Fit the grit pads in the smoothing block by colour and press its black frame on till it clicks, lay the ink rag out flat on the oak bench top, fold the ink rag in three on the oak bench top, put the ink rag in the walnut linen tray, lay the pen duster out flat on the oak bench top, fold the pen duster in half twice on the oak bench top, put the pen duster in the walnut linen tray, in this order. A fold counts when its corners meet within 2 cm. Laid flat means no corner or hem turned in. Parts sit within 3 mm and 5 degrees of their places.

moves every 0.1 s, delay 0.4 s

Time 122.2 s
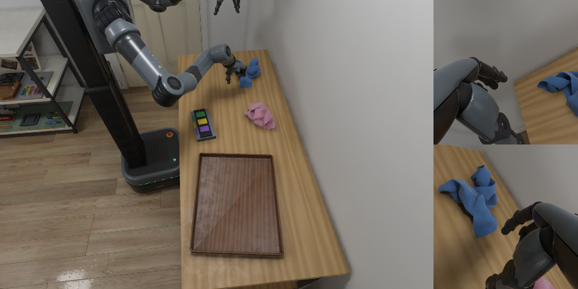C554 R524709507500600499581500559045t517504623i527588625m506544575r487540567e458648415 L511662580501600500403501475096t517513622i529394623m506393625r482393621e418660607

R508505513501497499500
R506504511501497499500
R504503508
R503502505500499500500
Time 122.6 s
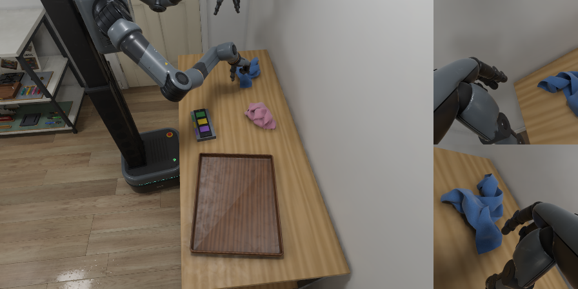C554 R528712516500600499576501565045t517504623i527588625m506544575r487540567e463650424 L511662580501600500403501475096t517513622i529394623m506393625r482393621e418660607

hold
hold
hold
Ri500501500m500500501
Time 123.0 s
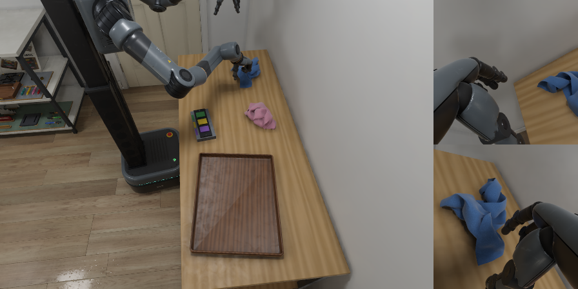C554 R531714521500600500574500567045t517504623i527588625m506544575r487540567e465651429 L511662580501600500403501475096t517513622i529394623m506393625r482393621e418660607

Rt500496501i500505501m500501512
Rt500490500i501508500m500513533
Rt500486499i501514499m500544546
Rt500487498i501510499m500557535
Ri501507498m500542515
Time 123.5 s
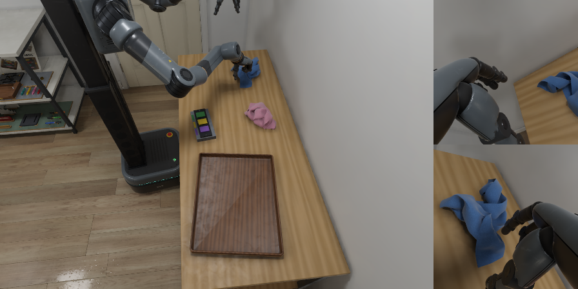C554 R532714521500600500573500568046t517504623i527589625m506544576r487540567e466651429 L511662580501600500403501475096t517513622i529394623m506393625r482393621e418660607

Ri500503499m500523501
Rm500511499
hold
R500501501t500505502i499494501m500492500
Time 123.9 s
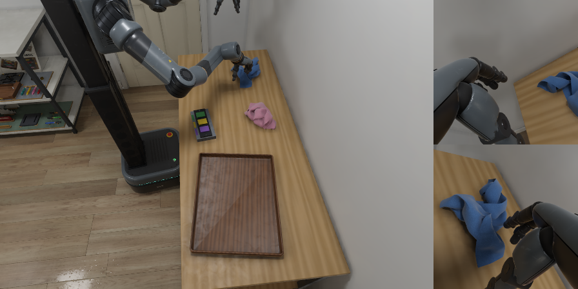C554 R532714521500600500573500568092t517489622i529604624m506591625r487540567e466651429 L511662580501600500403501475096t517513622i529394623m506393625r482393621e418660607

R502503502t500511502i499488501m500488500
R503505503t500511501i499489500m500488500
R504508503t500511501i499493499m500488500
R504511503i499493499m500495500
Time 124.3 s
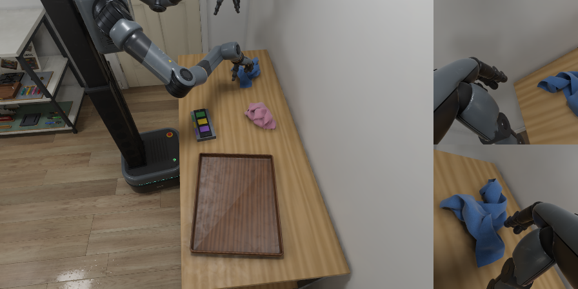C554 R532714521500600500573500568096t517487622i529605624m506606624r487540567e466651429 L511662580501600500403501475096t517513622i529394623m506393625r482393621e418660607

R505513505t500504499i500496500m500495500
R505514505t500504498i500496500
R504514504t500498500m500497500
R502515502t500510501i499492500m500492500r500500498e501502507
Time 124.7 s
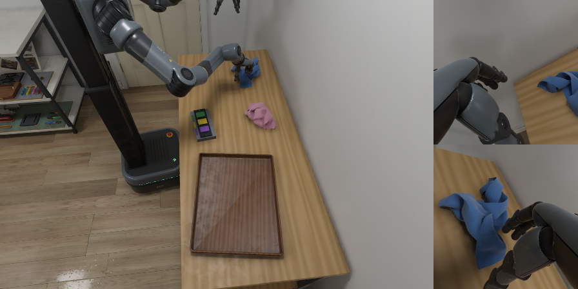C554 R533717522500600500573500568073t517501626i528591625m506590625r487540567e466652431 L511662580501600500403501475096t517513622i529394623m506393625r482393621e418660607

R501515501t500503500i500499500m500499500r500501500
R501515500t500510500i500497500m500497500r500500499
R500515500t500495499i500504500m500504500r500500501
R500514500t500498500i500499500m500499500
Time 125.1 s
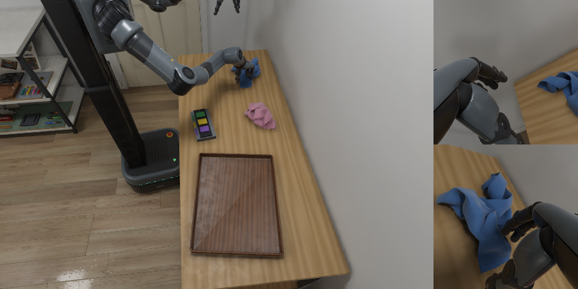C554 R535723524500600500573500568066t517503624i527586625m506586625r487540567e466654436 L511662580501600500403501475096t517513622i529394623m506393625r482393621e418660607

R500513500t500497499i500503500m500503500
R500510500
R499508500m500502500
R500505500
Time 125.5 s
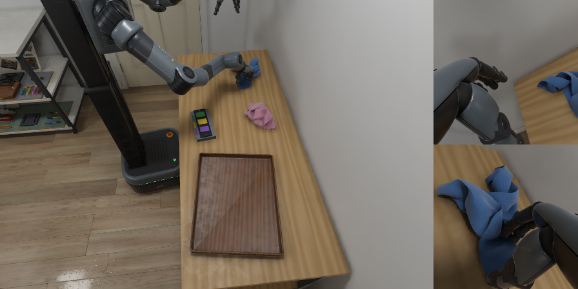C554 R535730525500600500573500568059t517509624i527584625m506585625r487540566e466656438 L511662580501600500403501475096t517513622i529394623m506393625r482393621e418660607

hold
hold
hold
hold
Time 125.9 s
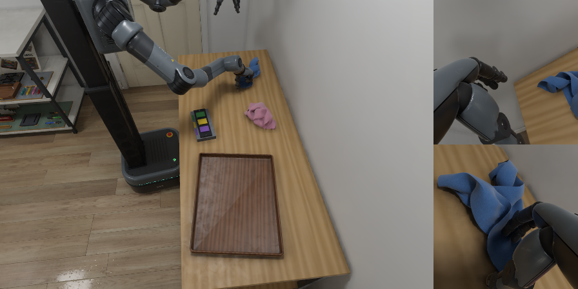C554 R535734525500600500573500568062t517507623i527586625m506586625r487540567e465657440 L511662580501600500403501475096t517513622i529394623m506393625r482393621e418660607

Rt500507500i500496500m500494500
Rt500512500i499490500m500489500
Rt500513500i499489500m500488500
Rt500510500i499489500m500490500
Rt500502500i499494500m500495500
Rt500502500i500495500m500497500
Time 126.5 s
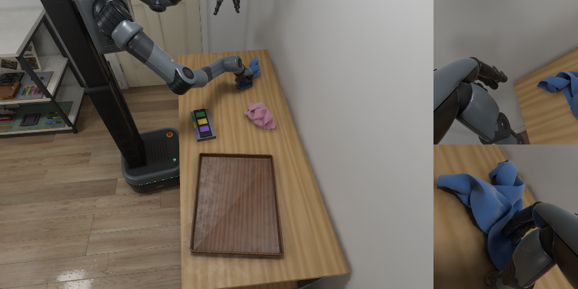C554 R535734525501600500573499568057t517511623i527584625m506583625r487540567e465658440 L511662580501600500403501475096t517513622i529394623m506393625r482393621e418660607

Rt500502499i500496499m500498499
Rt501515497i499491498m500492498r500500498
Rt502524493i499486496m500488496r500500497
Rt502518496i499490498
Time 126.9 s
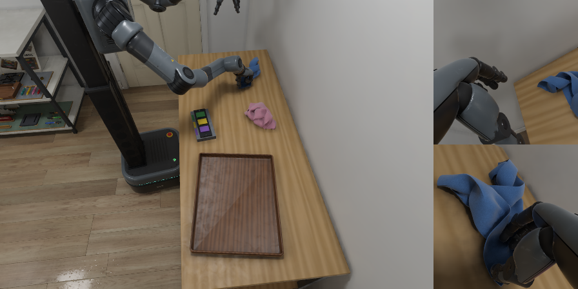C554 R535734525501600500573500568035t517521623i526573625m506572625r487540567e465658441 L511662580501600500403501475096t517513622i529394623m506393625r482393621e418660607

Rt499489503i501507502m500506502r500500502
Ri501510503
Rm500509503
Rt500503501i500496500m500497501
Rt500507500m500496500
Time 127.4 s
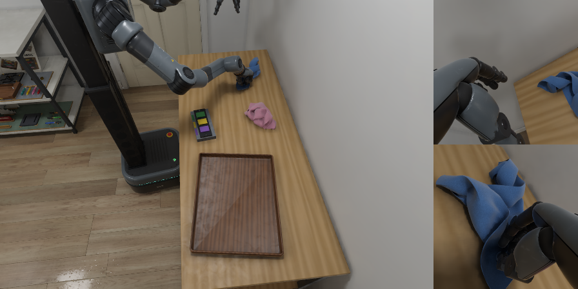C554 R535734525500600500573500568003t518541618i525560622m506561621r487540564e465658441 L511662580501600500403501475096t517513622i529394623m506393625r482393621e418660607

Rt500507500m500495500
Rt500505500i500495500m500495500
Rt500504500
Rt500504500i500496500m500495500
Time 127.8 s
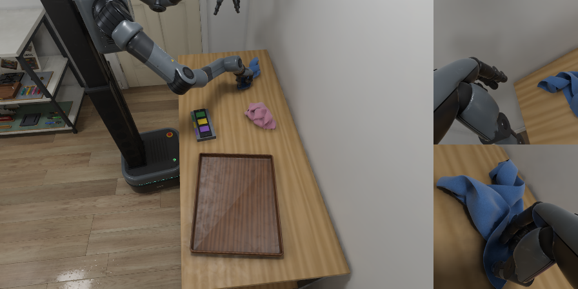C554 R535734525500600500573500568027t517525624i525568625m506569625r487540567e465658441 L511662580501600500403501475096t517513622i529394623m506393625r482393621e418660607

Rt500505500i500495500m500495500
Rt500505500i500495500m500495500
Rt500505500i500495500m500495500
Rt500505500i499495500m500495500
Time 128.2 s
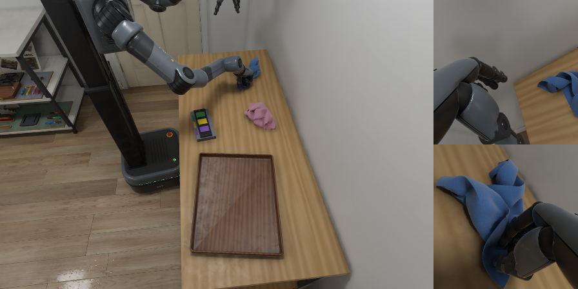C554 R535734525500600500573500568012t517533624i525562625m506562625r487540567e465658441 L511662580501600500403501475096t517513622i529394623m506393625r482393621e418660607

Rt500506500i499494500m500494500
Rt500507499i499494499m500494499
Rt500505499i499493498m500493499
Rt501512496m500494497r500500499
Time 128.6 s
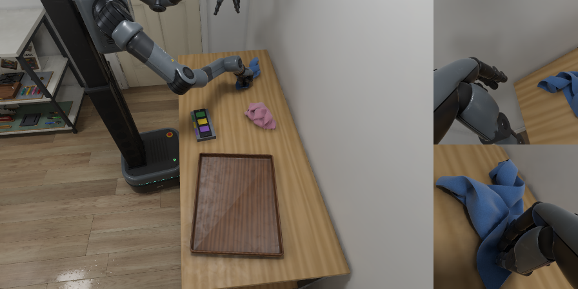C554 R535734525500600500573500568002t517538624i524557625m506557625r487540567e465658441 L511662580501600500403501475096t517513622i529394623m506393625r482393621e418660607

Rt502523491i499488496m500489494r500500497
Rt504534485i499482493m500485491
Rt505535483i498481492m500485491r500500497
Rr500500497
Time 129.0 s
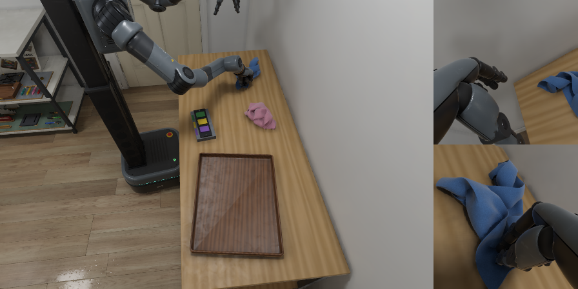C554 R535734525501600500573500568000t517539625i524553625m506554626r487540567e465658441 L511662580501600500403501475096t517513622i529394623m506393625r482393621e418660607

Rr500500497
Rr500500497
Rr500500497
hold
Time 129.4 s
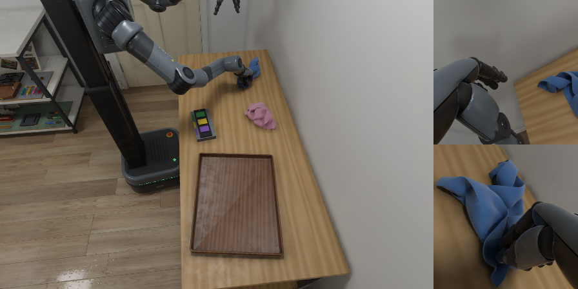C554 R535734525501600500573500568000t517541624i524552626m506550624r487540564e465658441 L511662580501600500403501475096t517513622i529394623m506393625r482393621e418660607

Rr500501497
R500498500
R499496500
R499493500r500501499
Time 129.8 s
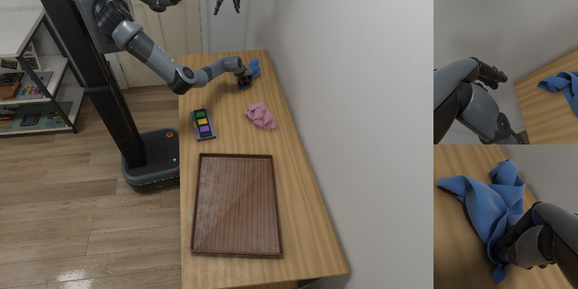C554 R535734525500600500573500568000t516547623i524549624m506547622r487540560e465658441 L511662580501600500403501475096t517513622i529394623m506393625r482393621e418660607

R499489500
R499485500t506528485r500501499
R498483501
R498483501
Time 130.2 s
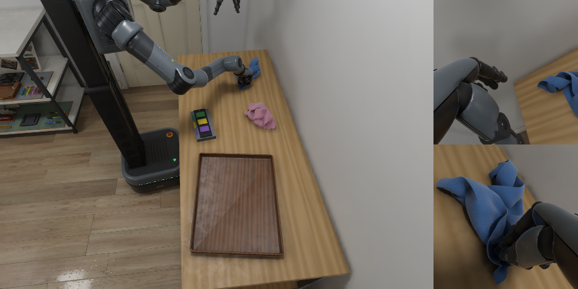C554 R535733525500600500573500568000t516547623i524549624m506547622r487541557e465657440 L511662580501600500403501475096t517513622i529394623m506393625r482393621e418660607

R498482501t501496501i500503500m500504502r500500502
R498482501r500499505
R499482501r500498507
R499483501t502511495i499493497m500496498
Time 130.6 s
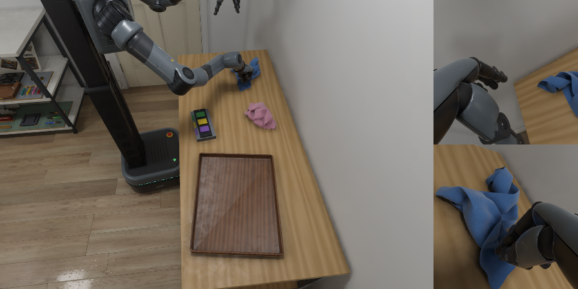C554 R535728525501600500573500568000t516547623i524549624m506547622r486543556e466656438 L511662580501600500403501475096t517513622i529394623m506393625r482393621e418660607

R498485501t503517493i499490496m500493497r500500501
R498488500t503518492i499489496m500493496r500501498
R499490500t503518492m500493496r500500497
R500493501t503513495i499492497m500496498r500500498
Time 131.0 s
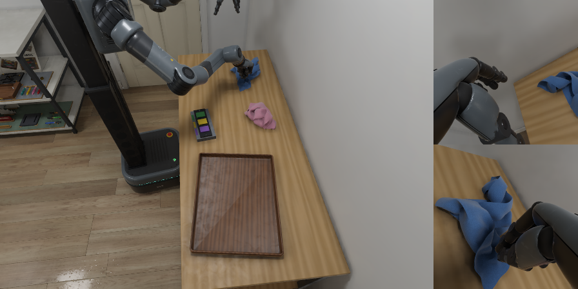C554 R534720525501600500573500568000t516544623i524552625m506549623r487541561e467653435 L511662580501600500403501475096t517513622i529394623m506393625r482393621e418660607

R500497500t502511495i499493497m500497498
Rt502510496
Rt502511496
Rt503516493i499490496m500495497
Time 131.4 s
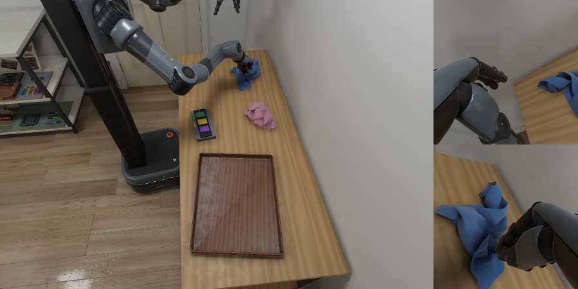C554 R533715525501600500573500568000t516546622i524551625m506548623r487541561e467652434 L511662580501600500403501475096t517513622i529394623m506393625r482393621e418660607

Ri499491496
Rt503513494m500496498
Rt503514494m500495498
Rt503517493i499490496m500494497
Rt503518492r500500499
Rt503515493i499491496m500495497
Rt502511495i499493497m500497498
Rt503512495r500500501
R500500500500499500500t503511496i500494498m500498499
R501501500500498500500t501498499i501505500m500509501r500500503
R501502499500497500500t501481502i502519501m500521503r500499505
R502503498500495499500t501475502i502524500m500525503r500500506
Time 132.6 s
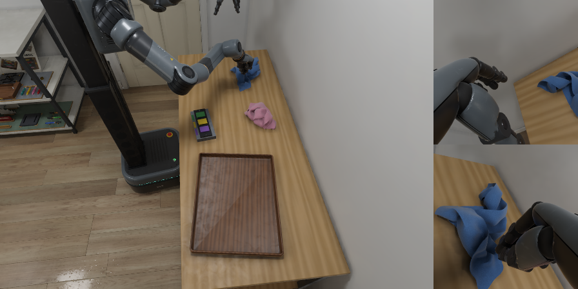C554 R533714525500600500573500568000t516546622i524551624m506547622r487541559e467651433 L511662580501600500403501475096t517513622i529394623m506393625r482393621e418660607

R503505497500494499500t500473501i501515500m500518501r500499504
R503507496501493500500i501511500m500512500
R503508496501492500500i501505500
R503509497501492500500m500504500
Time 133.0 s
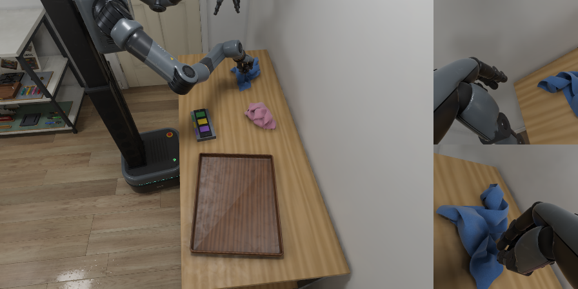C554 R534714525501600500571500571008t517537623i525562625m506561624r487541563e468651433 L511662580501600500403501475096t517513622i529394623m506393625r482393621e418660607

R503510498501492499500e505493501
R503512497500493499500
R503511497500495500500
R502512498501496500500
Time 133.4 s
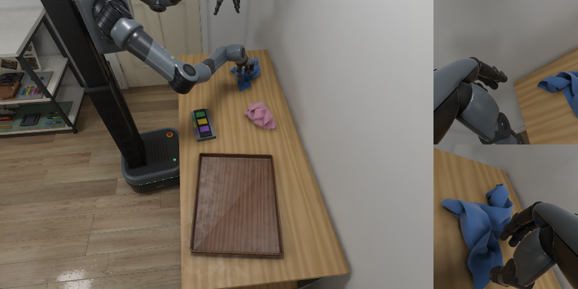C554 R535718524501600501563499578044t517516623i526577625m506577625r487540566e469649433 L511662580501600500403501475096t517513622i529394623m506393625r482393621e418660607

R501513499
R499515500500498500500
R500515500
R501515500
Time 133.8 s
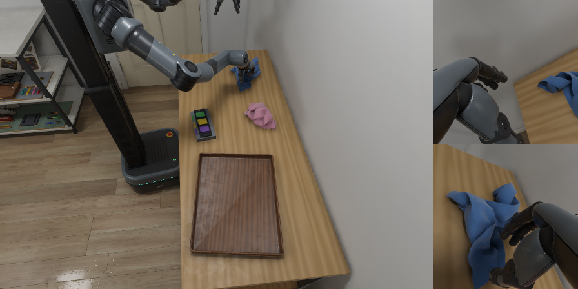C554 R537722523502600501555498583046t517515623i526577625m506578625r487540566e470647434 L511662580501600500403501475096t517513622i529394623m506393625r482393621e418660607

R500514500
R499513499
R500510499
R500508500
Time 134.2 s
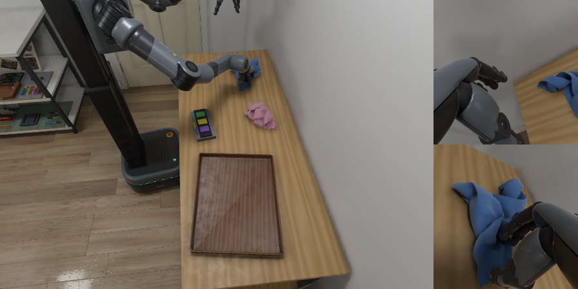C554 R537729523502600502553498585046t517515623i526577625m506578625r487540566e470649436 L511662580501600500403501475096t517513622i529394623m506393625r482393621e418660607

R500505500
Ri500501500
R500503499
hold
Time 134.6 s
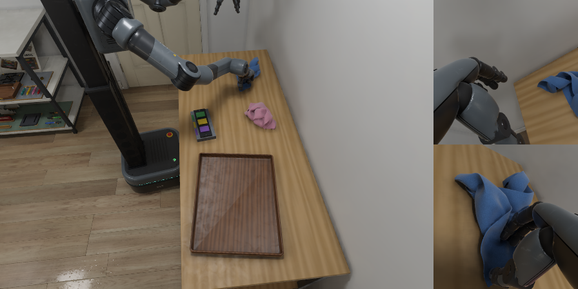C554 R537734522502600502553497585046t517515623i526577625m506578625r487540566e470651439 L511662580501600500403501475096t517513622i529394623m506393625r482393621e418660607

hold
Rt500505501i500496500m500495500
Rt500510501i499490500m500489500
Rt500512500i499489500m500488500
Rt501509498i500496499m500496498
Rt502522494i499490497m500491496r500500498
